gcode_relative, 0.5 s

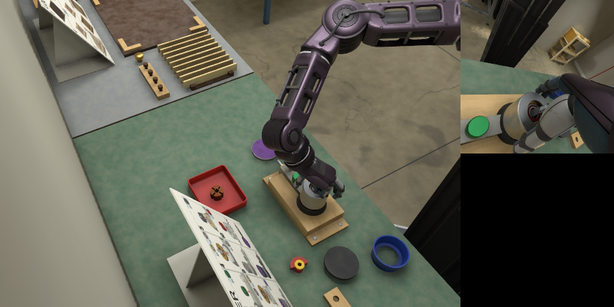R 447 -189 100, 0 0 -100, -73 68 0, 79, tips 12 -7 104, 20 85 105, 5 85 105, -8 34 55, -18 32 50. Base. Camera 871 156 861, -31 -55 -78, -87 49 0

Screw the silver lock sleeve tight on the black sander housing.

G91 G1 X0.7 Y0.0 Z0.6 A0.1 B0.1 C-0.5 S39.2
M100 (thumb) 1.1 23.6 -1.5
M100 (index) -1.0 -14.9 -0.4
M100 (middle) 0.0 -15.0 -0.9
M100 (ring) 0.0 -0.3 -2.0
M100 (little) 0.9 0.0 -2.1
